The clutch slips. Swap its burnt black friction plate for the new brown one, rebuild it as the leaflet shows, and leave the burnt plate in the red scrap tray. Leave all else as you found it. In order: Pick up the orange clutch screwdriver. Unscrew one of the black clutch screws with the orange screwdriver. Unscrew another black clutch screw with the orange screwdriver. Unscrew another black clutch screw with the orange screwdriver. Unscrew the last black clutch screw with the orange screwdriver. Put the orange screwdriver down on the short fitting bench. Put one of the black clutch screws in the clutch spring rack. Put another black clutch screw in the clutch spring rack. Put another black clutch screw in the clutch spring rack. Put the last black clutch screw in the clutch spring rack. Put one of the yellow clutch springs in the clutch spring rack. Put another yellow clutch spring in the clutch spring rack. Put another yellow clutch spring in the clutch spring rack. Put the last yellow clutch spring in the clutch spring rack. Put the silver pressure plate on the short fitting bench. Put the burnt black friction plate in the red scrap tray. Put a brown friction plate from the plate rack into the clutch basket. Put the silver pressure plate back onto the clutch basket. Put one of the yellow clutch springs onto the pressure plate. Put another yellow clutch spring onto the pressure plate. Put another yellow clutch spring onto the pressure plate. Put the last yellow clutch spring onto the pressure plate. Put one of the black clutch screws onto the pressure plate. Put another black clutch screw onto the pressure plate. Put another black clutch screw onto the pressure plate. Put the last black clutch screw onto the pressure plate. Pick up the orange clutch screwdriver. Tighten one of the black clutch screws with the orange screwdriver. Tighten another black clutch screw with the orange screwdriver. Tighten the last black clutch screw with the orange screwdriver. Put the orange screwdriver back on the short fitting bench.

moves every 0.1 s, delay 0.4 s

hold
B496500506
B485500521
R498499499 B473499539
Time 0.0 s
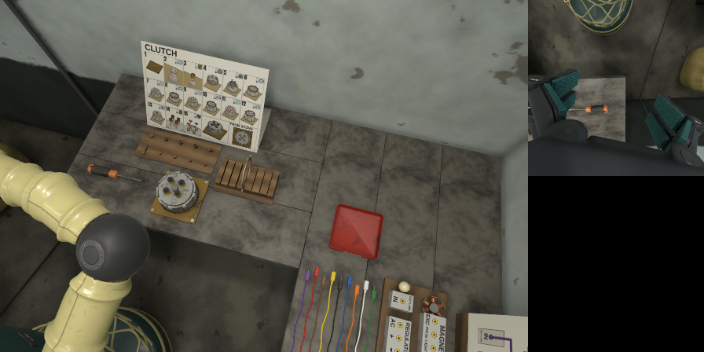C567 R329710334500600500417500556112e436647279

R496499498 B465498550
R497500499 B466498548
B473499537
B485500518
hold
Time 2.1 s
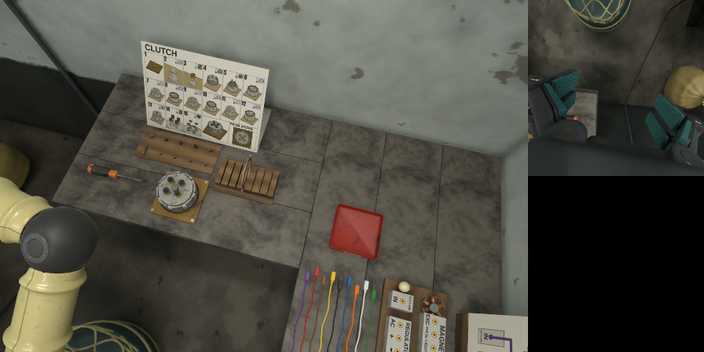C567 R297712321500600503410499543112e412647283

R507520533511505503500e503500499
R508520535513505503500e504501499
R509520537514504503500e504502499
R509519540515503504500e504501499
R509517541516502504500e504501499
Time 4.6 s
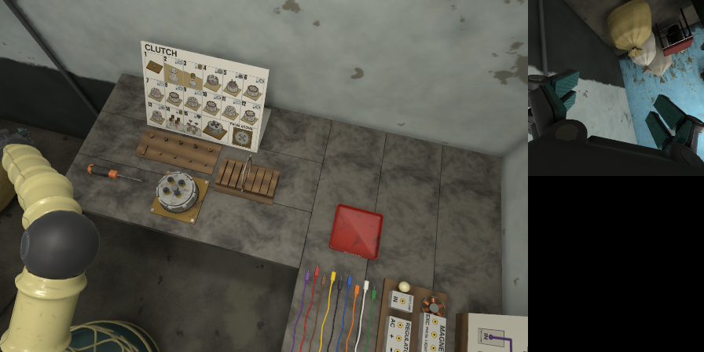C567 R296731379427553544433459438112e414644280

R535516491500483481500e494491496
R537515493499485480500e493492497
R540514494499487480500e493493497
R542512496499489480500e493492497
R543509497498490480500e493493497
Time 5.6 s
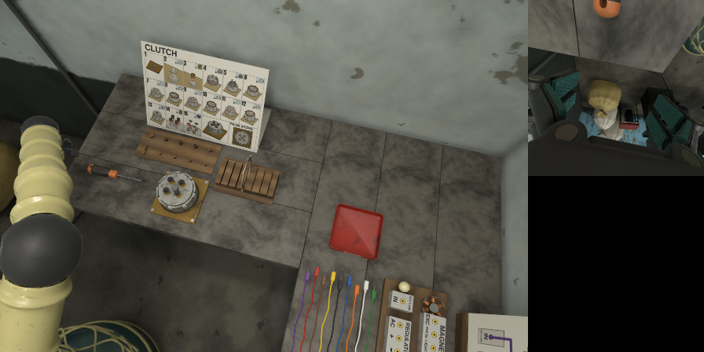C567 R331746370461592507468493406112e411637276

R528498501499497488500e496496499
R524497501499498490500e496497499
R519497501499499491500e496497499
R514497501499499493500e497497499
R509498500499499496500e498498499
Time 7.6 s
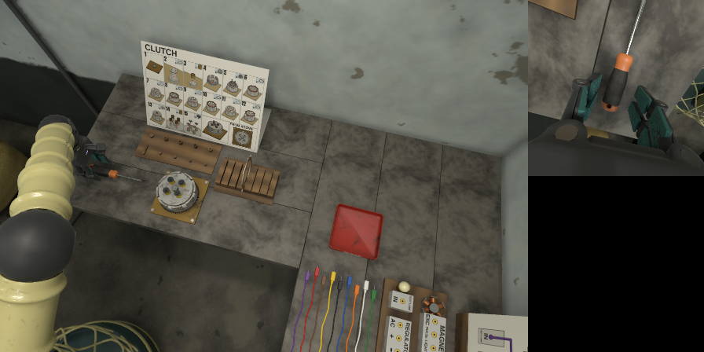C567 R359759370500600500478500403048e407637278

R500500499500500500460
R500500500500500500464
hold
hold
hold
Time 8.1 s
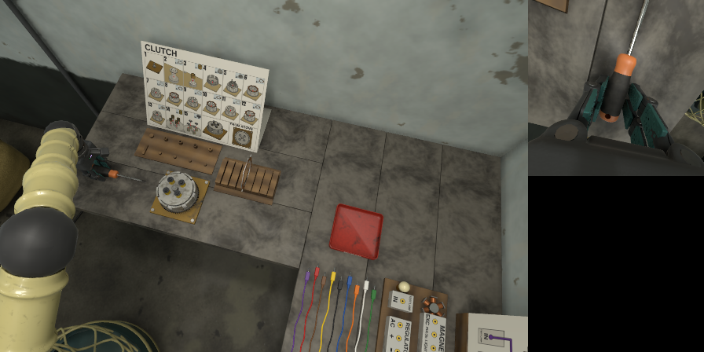C567 R359763370500600501478500403033e407640280

R500486496500495500500
R501474491500489500500e512489487
R502477482500481500500e519491485
R502491474499473499500e523495486
R502500471499468499500
R502502471499468500500
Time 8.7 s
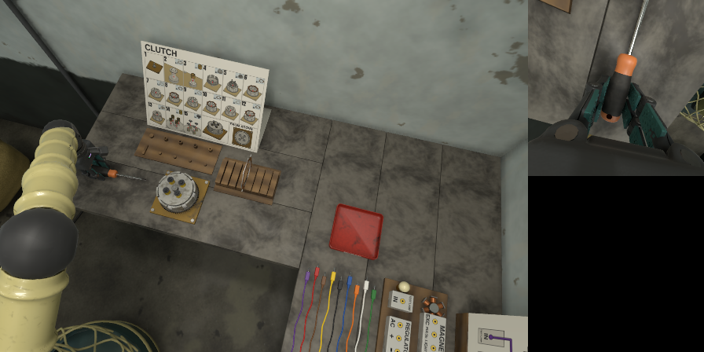C567 R359761369500600500481500402032e408639279

R502503470499468500500
R502503469499468500500
R501503470500468500500
R501503470500468500500e526506488
R501502470499468500500
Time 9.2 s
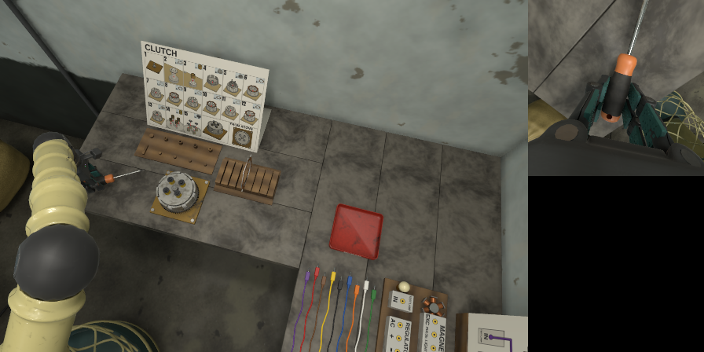C567 R361756356501600500529500404032e419636271

R502502470499469500500
R502501471499469500500
R503501473499471500500
R502501484500482500500
hold
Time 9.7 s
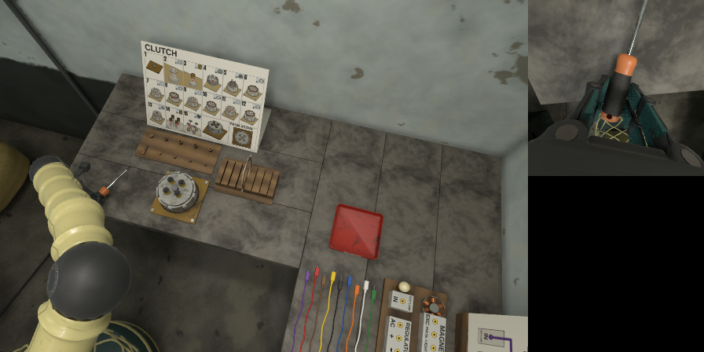C567 R362757338500600500582500443032e432638265

hold
hold
R507508498e506507501
R512516497500500500518
R509513498
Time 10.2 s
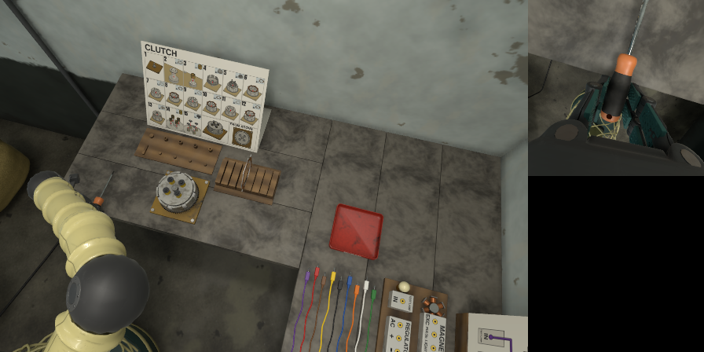C567 R362758329500600500597500474032e440639260

hold
hold
hold
hold
R500500500510500497500
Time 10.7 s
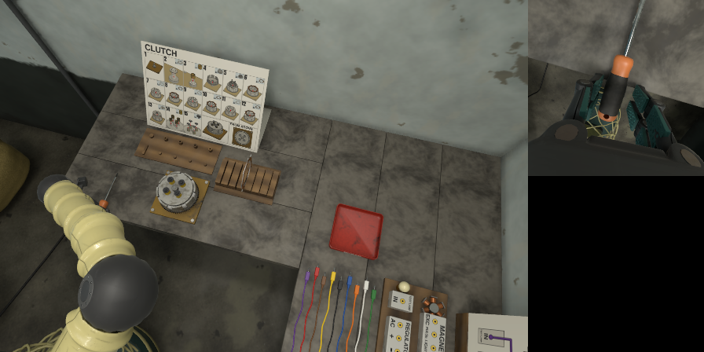C567 R366763328500600500597500474050e442642261

R500499499520500494500
R499497496525499493500e472460485
R499497496525499493500
R500499497523500494500e462467493
R499499496522500495500
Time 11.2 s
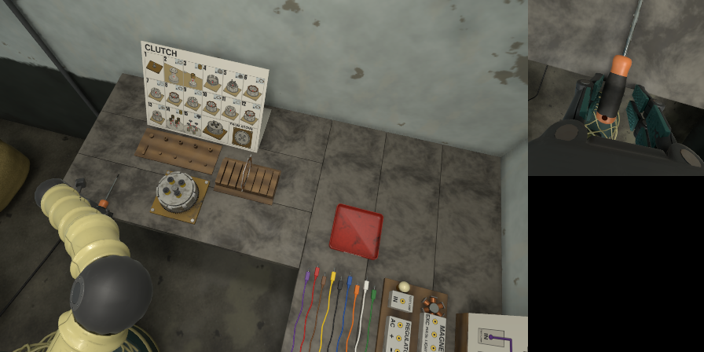C567 R366763329503599510596500474050e441639260

R498499496523499494500
R499500498524499494500e493508514
R499501499525499494500
R498501499525500493500
R499503500525500493500
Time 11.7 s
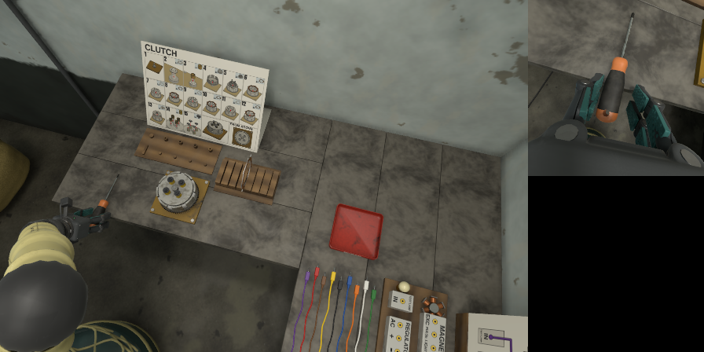C567 R366762327513587547597500474050e425622255

R500504501526500493500e486535539
R500504501526500494500e481539541
R500505500525500494500e474540541
R499504500522500494500e454527537
R499503500518501495500e436511530
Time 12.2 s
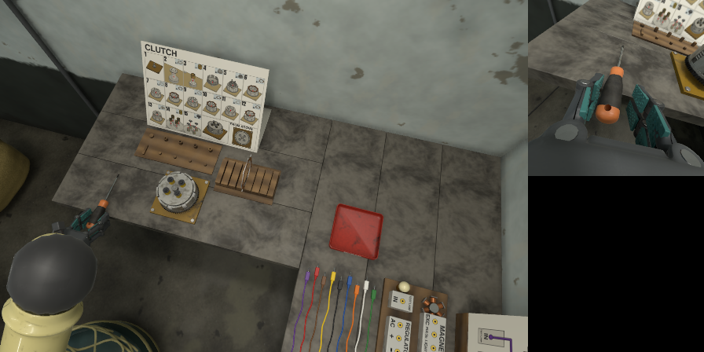C567 R365762326521557580597499475050e421631267

R499501501515501496500e434507523
R500501501513501496500e445511519
R501502500509501497500
R500501500504501499460
R500500500501501500460
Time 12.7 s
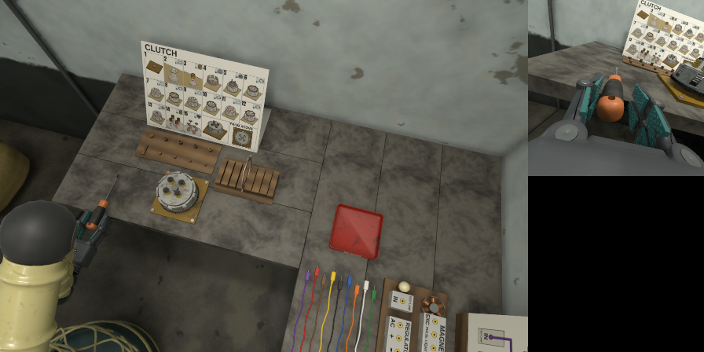C567 R365764327524515596597500476050e402645285

R501499500500500500460
R500500500500500499466
hold
hold
hold
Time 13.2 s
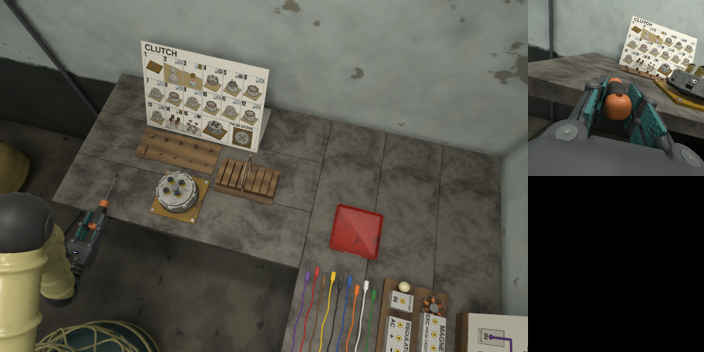C567 R365765327525505597597500475034e388649291

hold
R500481501494500502500
R500461503488501503500
R502450503484501504500e528424437
R503451504483502505500e533430429
R506451507482502506500
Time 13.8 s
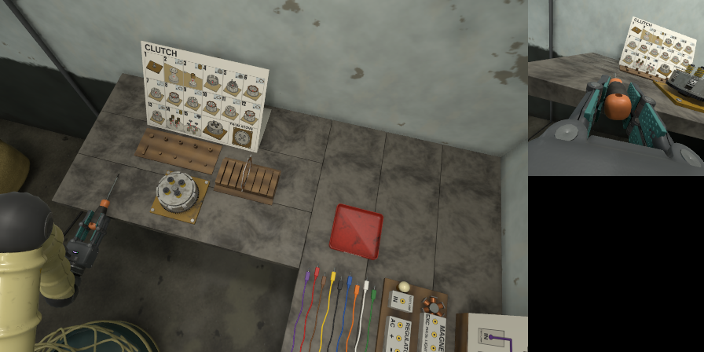C567 R365765327525504597597500475031e388649291

R508449509480503506500
R510449510479504507500e515449419
R510456511481505508500
R510465512484505507500
R509469512486505506500e490481463
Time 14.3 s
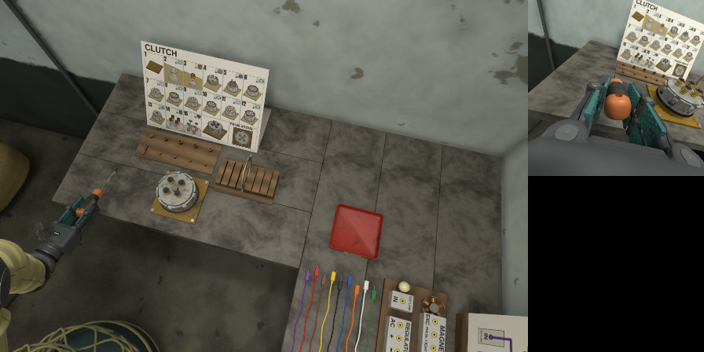C567 R368739330527537589596500471031e401614258

R509468513486506507500e508493475
R511470514487511509500e530505490
R514473516487516510500e544517504
R514475516487518510500e549525514
R515474516488522512500e542527520
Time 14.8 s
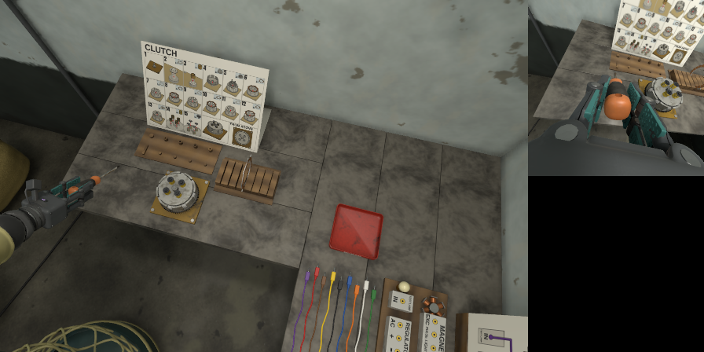C567 R372720336528564572593501463031e401595226

R521473519488533515500e522521524
R526476522488542518500e503515526
R529480521491547517500e496511525
R533483518493550515500e495510523
R536487514495549513500e497509519
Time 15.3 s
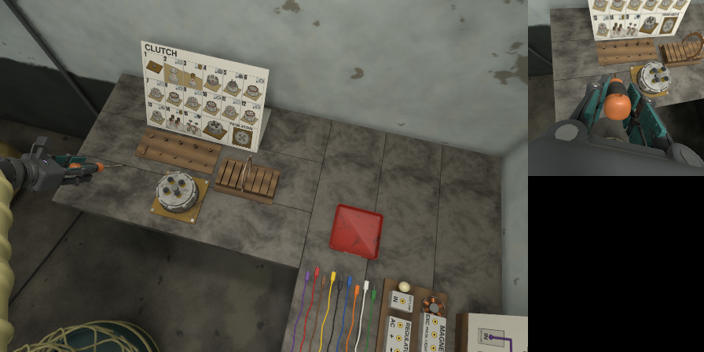C567 R379704344530584545577506437031e422603227

R536489511497550512500e500509514
R537493507498550511500
R536496503500550509500e509508504
R535497500501550507500e510505499
R532498497501550505500e504499495
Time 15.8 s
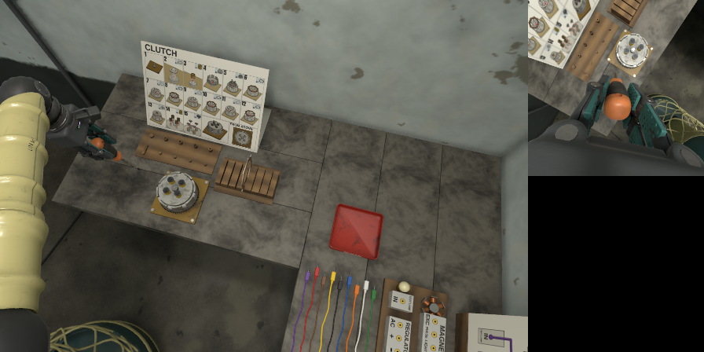C567 R396693354522597507500507400031e423610239

R528499495502550503500e498493491
R525500493502550501500e494490489
R524501491502551501500
R522501490503551500500
R519502490502551500500
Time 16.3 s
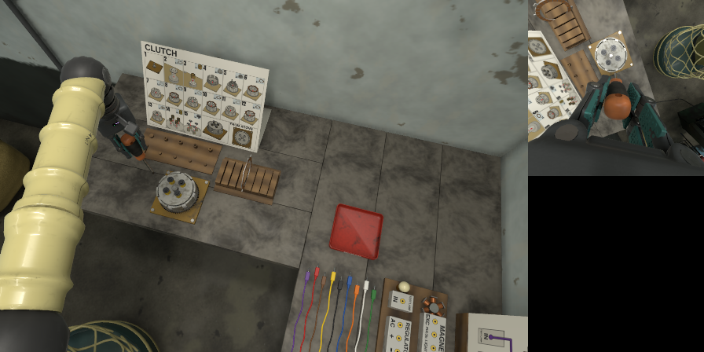C567 R415691355503600494418499443031e426612241

R516502491502552500500
R514504493501551499500e476488497
R512504494500550499500e473489501
R510505495500551499500
R508506496500552499500
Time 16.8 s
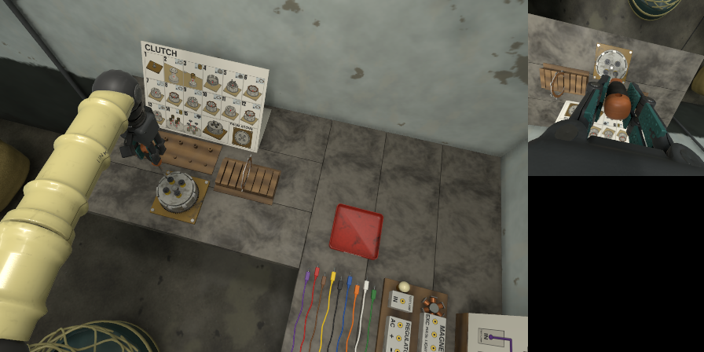C567 R428692351497600499406498535031e420606235

R507506496500552499500
R507505496501551500500
R506506496500551500500e464500513
R505505497500545499500e468502514
R503503499500525499500e480502509
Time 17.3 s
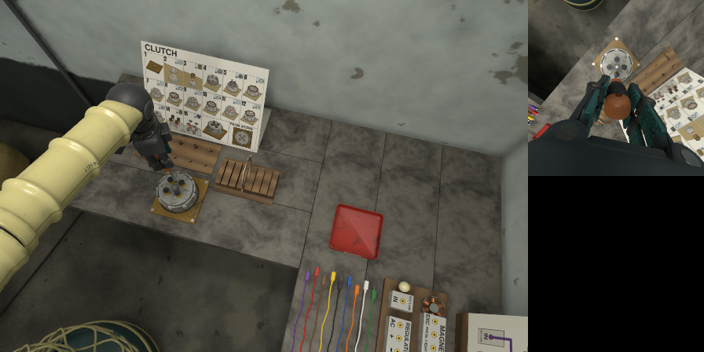C567 R435695347499600502485497599031e404600236

R501500499500508499500
R500499499500501500500
hold
hold
hold
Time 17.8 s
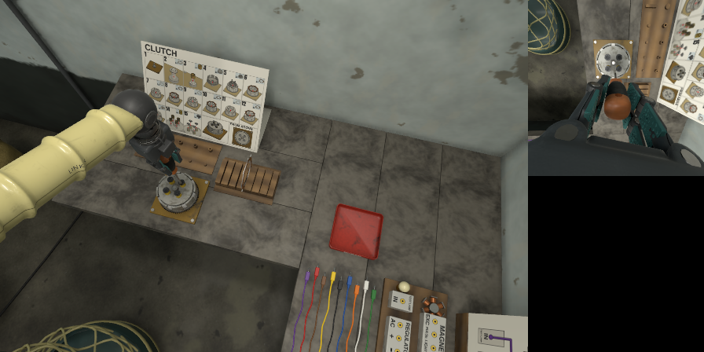C567 R437697346501600503552497585031e387600242

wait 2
R494501495499500500500
R490503491
R489504490
R491504492499500500500
R496507494
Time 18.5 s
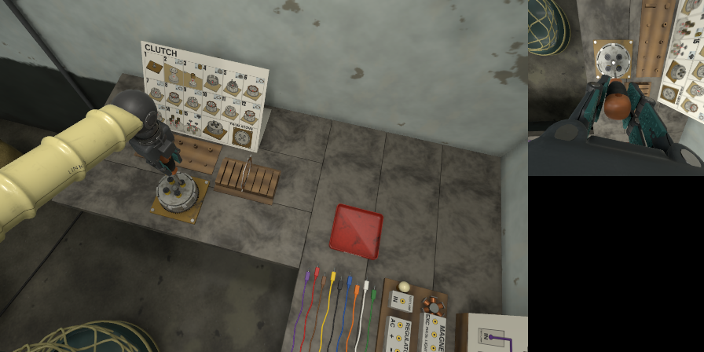C567 R437697346501600503553497585031e387600242

R499509497
hold
R500502499500500500500
hold
hold
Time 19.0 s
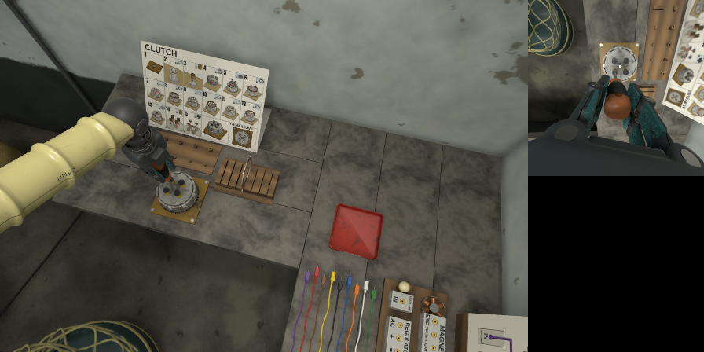C567 R433700342501600502553498585031e383598240

R500503500500475500500
R501504500500451501500e546499484
R502505499500441501500e557502481
R502505499499439502500e559506482
R500505500499439501500e557510485
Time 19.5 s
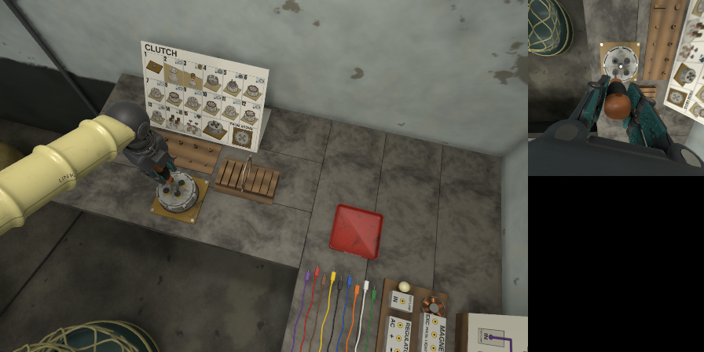C567 R433701341501600502549498587031e383598240

R500505500499440501500
R501505500500439502500
R501505500500440502500
R501505501499439502500
R500505501499440501500e547524495
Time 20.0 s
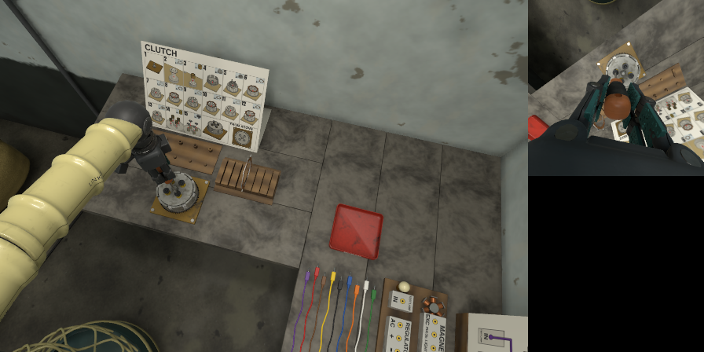C567 R433701341500600501446499584031e408599231

R500505501500439502500
R501505501500440502500
R500505501500440502500
R499505501500440502500e534527499
R499505500500440502500e533527499
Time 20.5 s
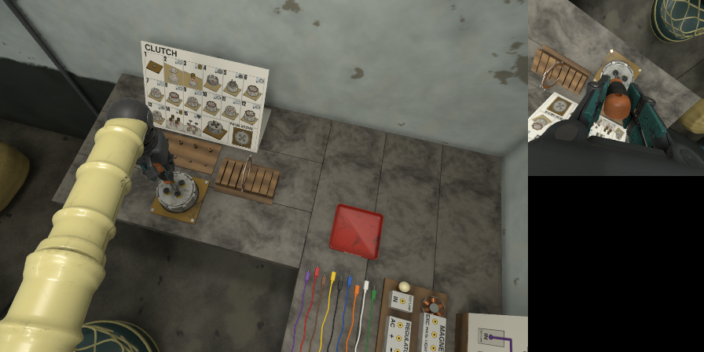C567 R433701342500600499401500488031e432608227

R500505500500442502500e530526500
R499505500500443501500e526525501
R499505500499443501500e523524501
R499505499499442501500e522524501
R500505499499443502500
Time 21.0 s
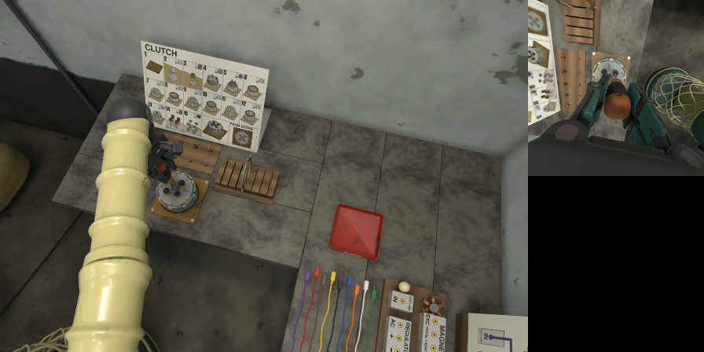C567 R433701342501600498467498406031e449620226

R500505499499443501500
R500505499499445501500
R500502499499457501500e513517501
R500496500499478501500
R500494501499506501500
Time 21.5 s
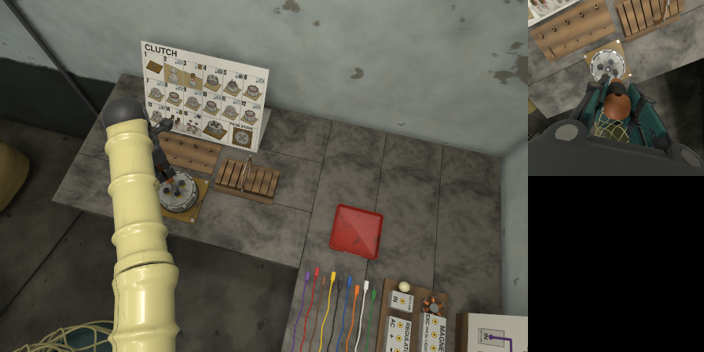C567 R433701342502600499566498425031e461632226

R500494501499534500500e490488501
R499497501500550499500e486483500
R500499501500554499500
R501499500500555499500e484481499
R500498500500555499500
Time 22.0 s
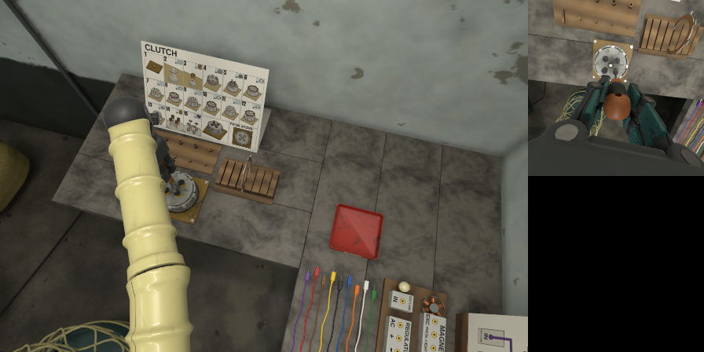C567 R433700342501600499588499452031e465637226

R499499500500556499500
R499499500500557500500
R499499500500557500500e479480499
R500499500500558499500
R501500500500558499500
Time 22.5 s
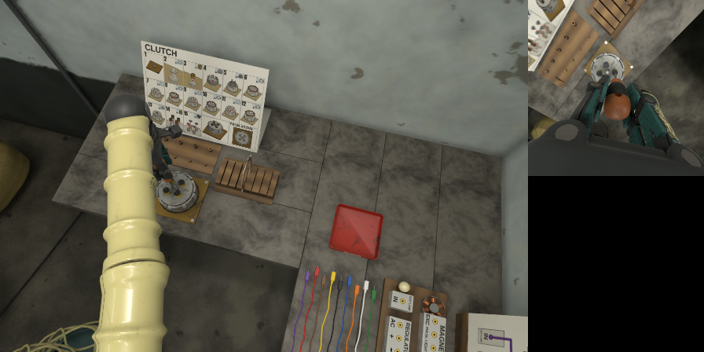C567 R433699342500600498516498401031e456627226

R499499500500558499500e472479499
R499498499500558499500
R501499499500558500500
R500499500501558500500
R499499500500557499500e461481505
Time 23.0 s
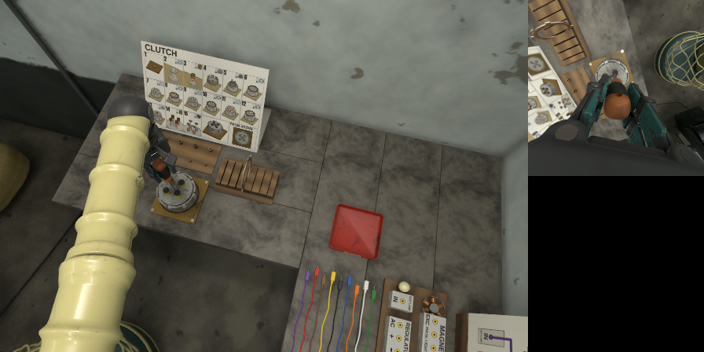C567 R433700342498600498420498440031e443615226

R499499500500558499500
R499500500500558500500
R499499499500558500500
R499499499500558500500e453490512
R499499500500558499500
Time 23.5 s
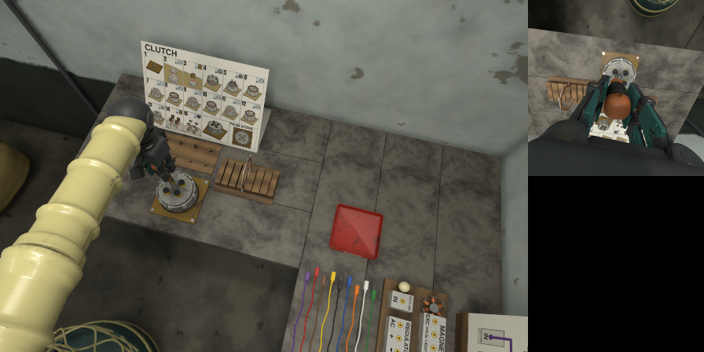C567 R433699342498600501415498552031e424604228

R499499500500557499500
R499501500500550499500e459499516
R500505499500529500500
R502507498500509500500
R502505498
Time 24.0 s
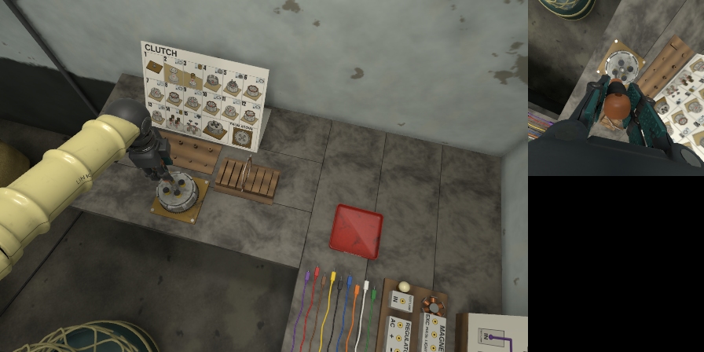C567 R433699342500600502507498600031e398598234

hold
R499502501
hold
R500502500500492500500
R500503500500471500500
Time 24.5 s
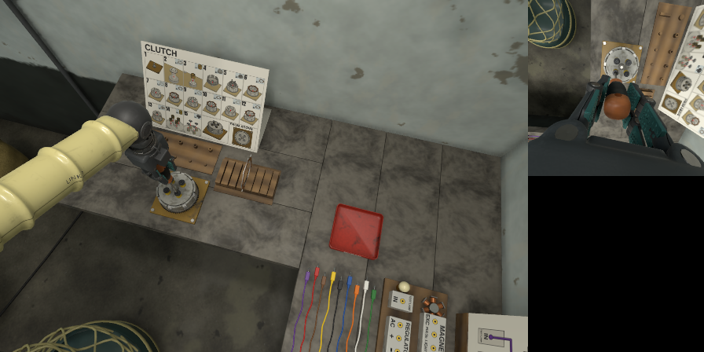C567 R433701341500600502543498590031e388597238

R500503499500451500500
R501503500500442501500
R501503500500441501500
R501503500500441501500e554512485
R500503500500440501500
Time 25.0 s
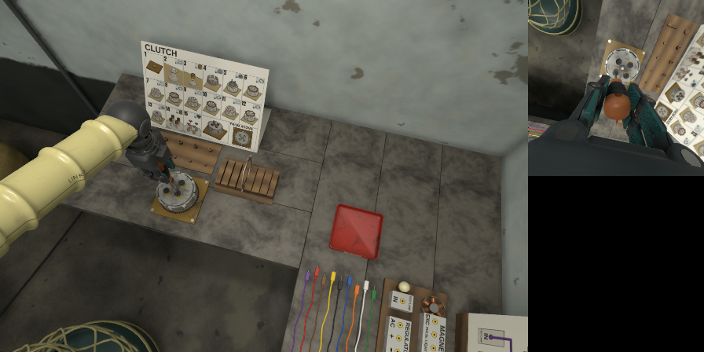C567 R433701341501600501526499597031e392598237

R501503500500440501500
R501503500500441501500
R501503501499440501500e548523493
R501503501499440501500
R501503501500440502500
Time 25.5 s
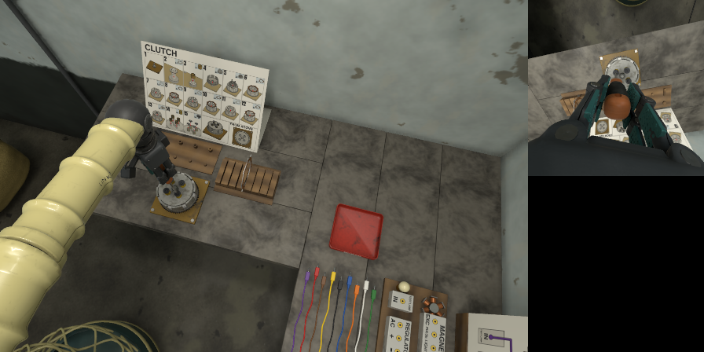C567 R433701341500600500420500560031e417602229

R500503500500440501500
R499502500500441501500e535525498
R500502501500441501500
R500502500500441501500
R500502500500442501500e528525500
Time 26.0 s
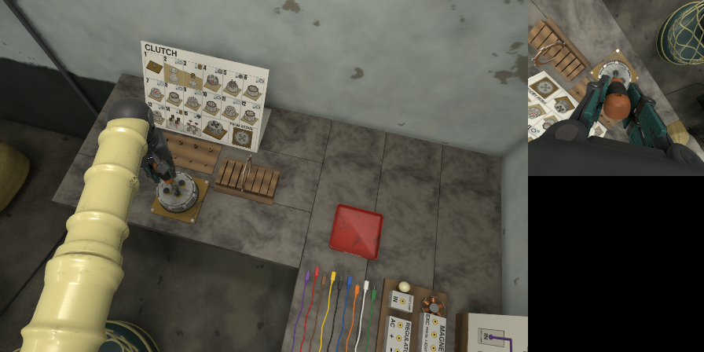C567 R434701342499600499410499456031e438612226

R499502500500442501500
R500502500499443501500
R500502499500444501500
R500502499500443501500e521524500
R500502499499444501500
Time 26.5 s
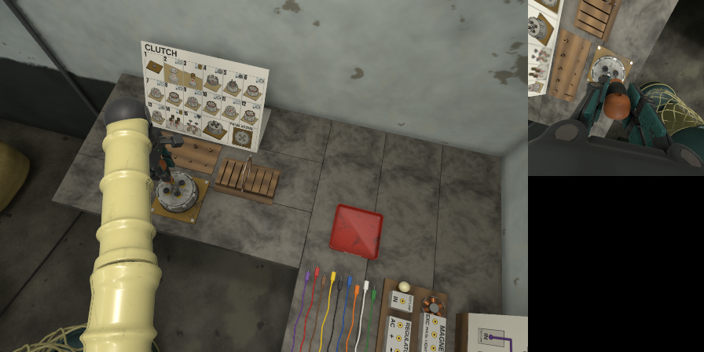C567 R433701342501600498496498400031e453624226

R501502499499447501500
R500498499499465500500
R499493500499488500500e503505501
R499493502499517500500e495495502
R499496502500541500500e488486501
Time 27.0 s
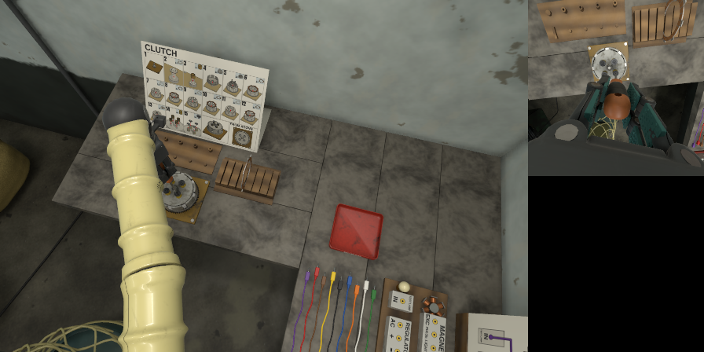C567 R433701342502600500584498446031e463635226

R499498501500553499500e485482499
R500499500500555499500
R501499500500555500500
R500499501500556500500
R499499500500556499500e481480499
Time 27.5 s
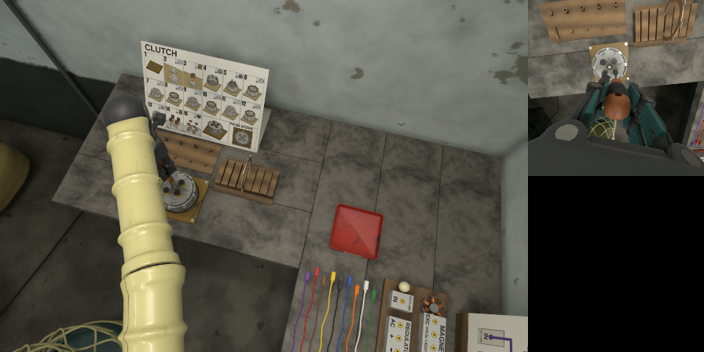C567 R433699342501600499572499431031e463635227

R500499500500557499500
R500499500500558500500
R500499500500558500500e475478499
R500499499500558499500
R500499499500558499500
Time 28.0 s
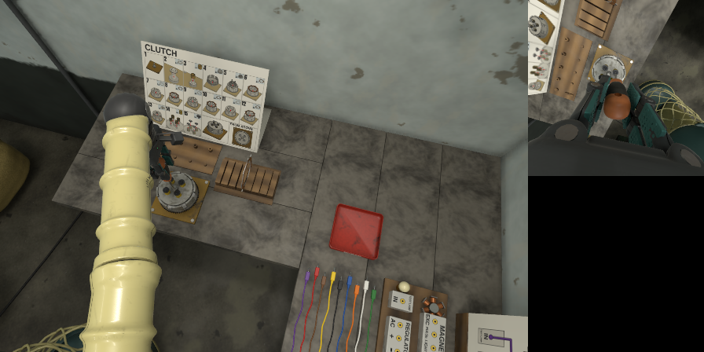C567 R433699342500600498486498401031e453624226

R499499500500558499500e468479501
R499499500500558499500
R499500499500558500500
R499499499500558500500
R499498499500558499500e457484508
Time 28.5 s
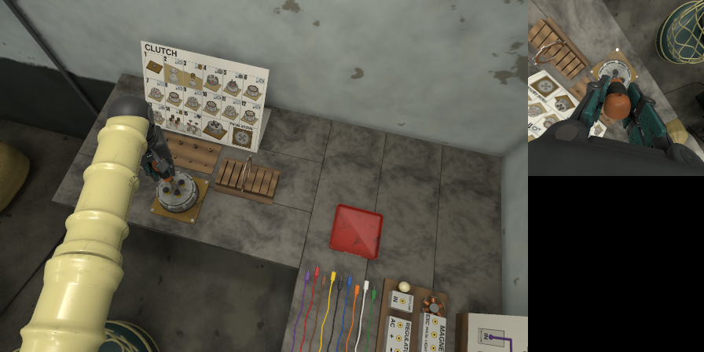C567 R433699342499600499403498477031e439612226

R499499500500558499500
R499500500500558499500
R499500500500558500500
R499499500500558500500e454494515
R499499500500557499500
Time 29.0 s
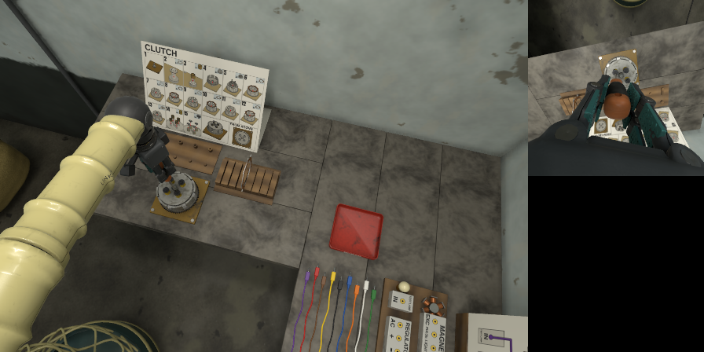C567 R433699342499600501434499576031e418602229

R500503499500542499500
R500508499500518499500
R502508498500504500500
hold
hold
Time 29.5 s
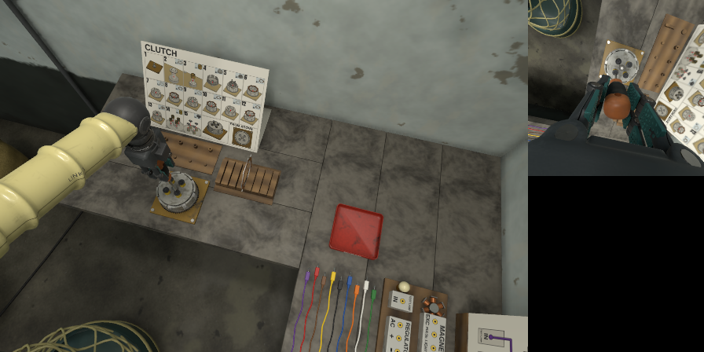C567 R433699342501600501534499594031e392597237

hold
R500504500500476499500
R501504500500451500500e544501485
R502503499500442501500e556504482
R502503500500441502500
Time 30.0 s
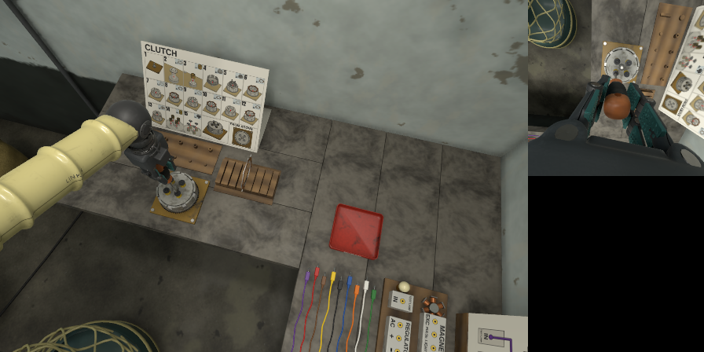C567 R433701341500600501543499591031e388598238

R500503501500440501500
R500503501500440501500
R501503501500441501500
R501503500500441501500e550520490
R501503500500441501500
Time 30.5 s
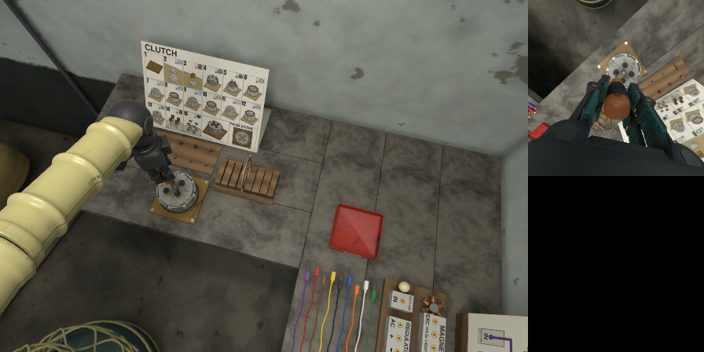C567 R433701341500600500456500590031e407599232

R501503500500440502500
R500503501500440502500
R500503501500440501500
R499503501500441501500e535525498
R499503500500441501500
